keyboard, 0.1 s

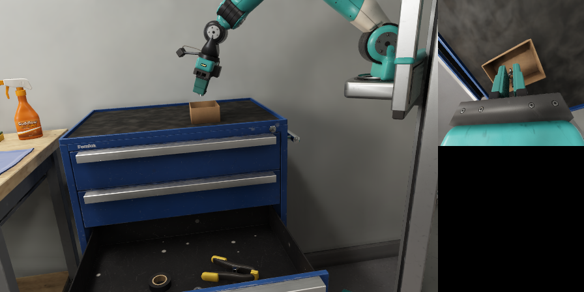R -72 142 1094, -34 94 6, 18 0 98, 12. Camera 639, -2 30 95, 100 5 0

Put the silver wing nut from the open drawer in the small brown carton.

> f4 w1 x5
